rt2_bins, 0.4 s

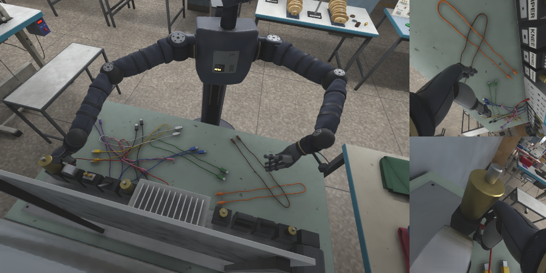R 537 -730 30, 23 -6 -97, -24 -97 0, 1, tips 15 35 106, 18 56 108, 6 45 63, -10 43 56, -22 42 51. L 603 139 155, -5 -94 -34, -2 -34 94, 96, tips 15 12 123, 21 -106 124, 4 -106 125, -13 -107 122, -28 -104 102. Base. Camera 954 -178 862, -57 8 -82, 6 100 5

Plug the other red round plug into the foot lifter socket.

0 122 129 128 128 128 128 253 128 128 128 128 128 128 128 128 128 128 128 128 128 128 128 128 128 128 128 128 128 0 128 128 128 128 128 128 128 128 128 128 128 128 128 128 128 128 128 128
